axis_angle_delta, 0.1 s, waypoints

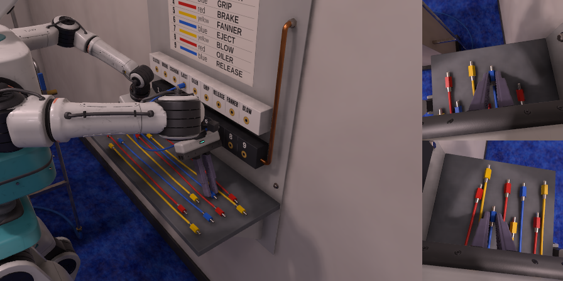R 495 -268 17, 0 -42 -91, -100 0 0, 14. L 494 220 17, 0 42 -91, 100 0 0, 14. Camera 7 -901 687, 52 67 -53, 80 -61 1

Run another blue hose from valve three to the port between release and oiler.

right position: -0.7 0.0 2.9; rotation: 0.01 -0.40 0.92 0.4; gripper: 0.0
left position: -0.8 -0.2 3.0; rotation: -0.05 -0.66 -0.75 0.3; gripper: 0.0
